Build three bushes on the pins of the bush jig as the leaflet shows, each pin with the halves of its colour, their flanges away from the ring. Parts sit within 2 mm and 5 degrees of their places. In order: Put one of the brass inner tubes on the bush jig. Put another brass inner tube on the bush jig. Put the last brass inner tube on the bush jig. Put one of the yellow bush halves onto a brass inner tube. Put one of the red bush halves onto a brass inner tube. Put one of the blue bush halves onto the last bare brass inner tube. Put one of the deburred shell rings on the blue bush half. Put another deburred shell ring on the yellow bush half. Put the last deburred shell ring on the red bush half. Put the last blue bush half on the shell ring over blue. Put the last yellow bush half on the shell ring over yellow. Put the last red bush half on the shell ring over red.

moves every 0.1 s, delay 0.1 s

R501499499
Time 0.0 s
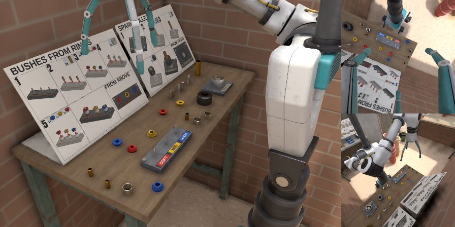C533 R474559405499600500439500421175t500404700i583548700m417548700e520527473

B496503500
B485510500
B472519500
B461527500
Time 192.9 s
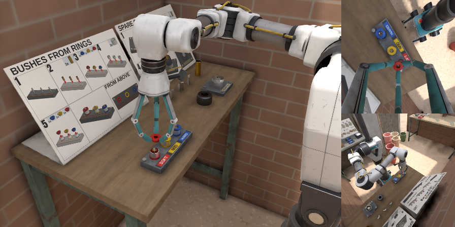C533 R488623411499600500496499400026t500481699i517510700m484510700e544564484

R499505489
R500503492
hold
hold
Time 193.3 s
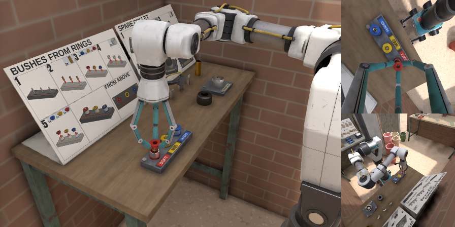C533 R487625407499600499496499400026t500481699i517510700m484510700e541565481

R500500499
R500500499
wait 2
R500499500
R498500501
R497501502
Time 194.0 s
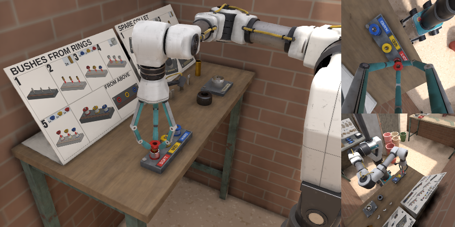C533 R487626407499600499496499400026t500481699i517510700m484510700e541565481

R498502502
R499503500
R500504499
R500504498
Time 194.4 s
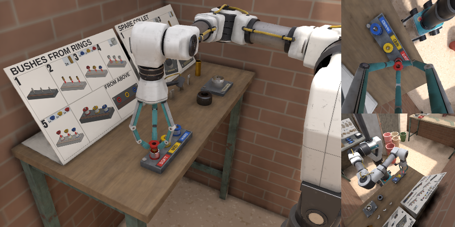C533 R487627408499600499496499400026t500481699i517510700m484510700e542566482

R500503499
R500502499
hold
R500501499
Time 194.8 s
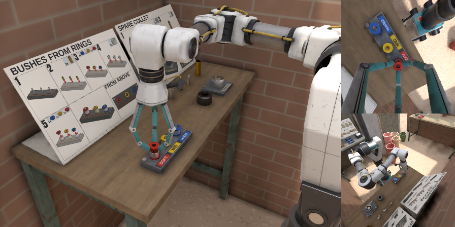C533 R487628408499600499496499400026t500481699i517510700m484510700e542566482

hold
R501501499
hold
hold
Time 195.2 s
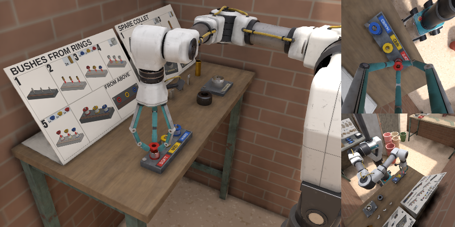C533 R487628408499600499496499400026t500481699i517510700m484510700e542567482

R500500498
R500501498
hold
R500501499
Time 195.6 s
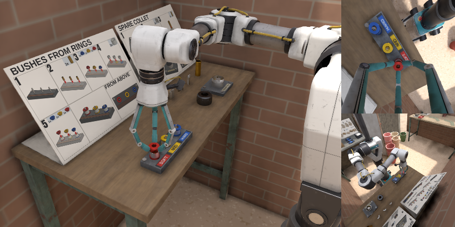C533 R487629408499600499496499400026t500481699i517510700m484510700e542567482

R500502499
hold
hold
R500499499
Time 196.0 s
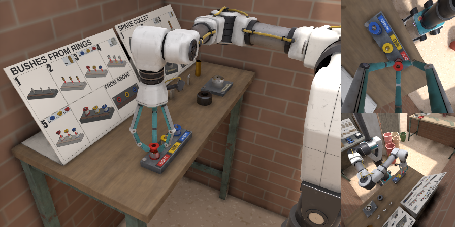C533 R487629408499600499496499400026t500481699i517510700m484510700e542567482

hold
hold
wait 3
R501500498
hold
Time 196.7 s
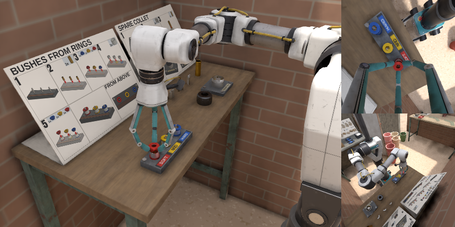C533 R486629408499600499496499400026t500481699i517510700m484510700e542567482

R501499498
R501499498
hold
R500500498
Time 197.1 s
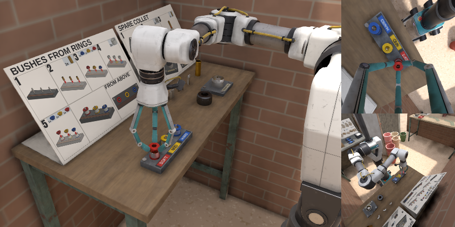C533 R487629408499600499496499400026t500481699i517510700m484510700e542567482

hold
R500501498
hold
R501502498
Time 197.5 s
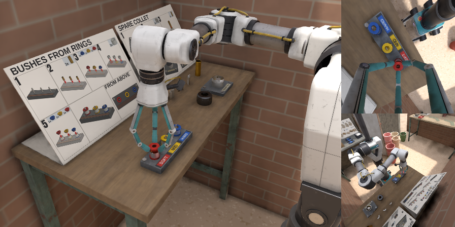C533 R487629408499600499496499400026t500481699i517510700m484510700e542567482

hold
R501500499
R500500500
hold
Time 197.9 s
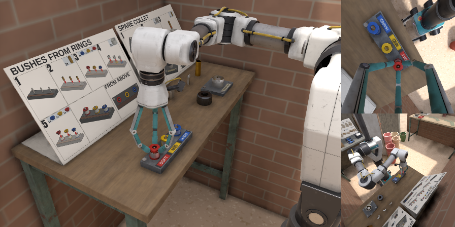C533 R487629408499600499496499400026t500481699i517510700m484510700e542567482

R500500499
R501500499
R501501499
hold
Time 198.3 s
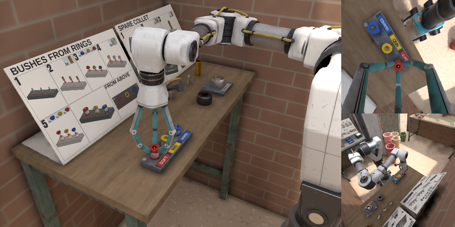C533 R487629408499600499496499400026t500481699i517510700m484510700e542567482

R500501499
R500501499
R500502499
R500502499
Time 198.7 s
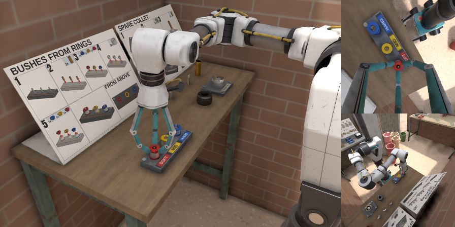C533 R487630408499600499496499400026t500481699i517510700m483510700e542568482

R500502499
R500503499
R500503499
hold
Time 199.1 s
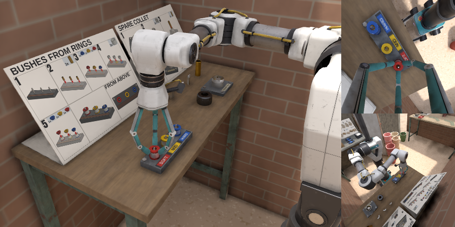C533 R487631408499600499496499400026t500481699i517510700m483510700e542568482

R500501498
R500501499
hold
R500501499
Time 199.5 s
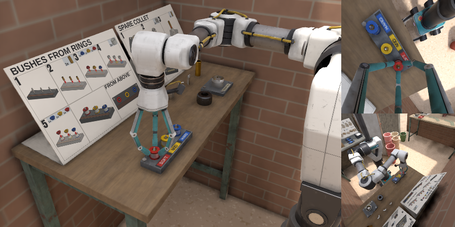C533 R487632408499600499496499400026t500481699i517510700m483510700e542569482

hold
R500501498
hold
R501502498
R500499499
hold
R500499499
hold
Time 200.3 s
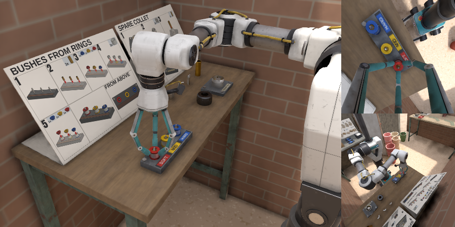C533 R487632408499600499496499400026t500481699i517510700m484510700e542569482

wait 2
Rt500499500i494496498m506497498
Ri498498499m502499499
Ri501500500m499500500
Ri501501500m499501500
